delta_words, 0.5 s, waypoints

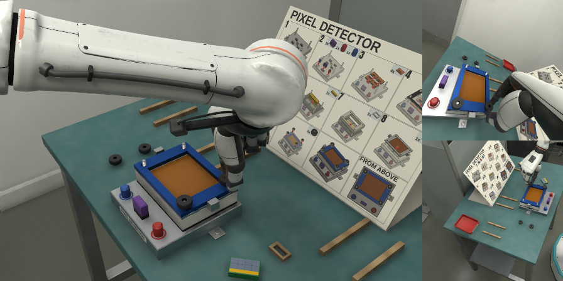R 26 517 600, 3 100 1, -19 0 98, 7, tips 23 49 175, 21 92 180, 9 64 89, -15 61 80, -31 60 72. Base. Camera 611, -1 59 81, 100 2 0

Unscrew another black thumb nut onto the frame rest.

R left 10 down 2 near 1 tipnear 1 ccw 14 tipleft 2 close 7t499507499i503481495m500500500r500500500l500500500 B500500500
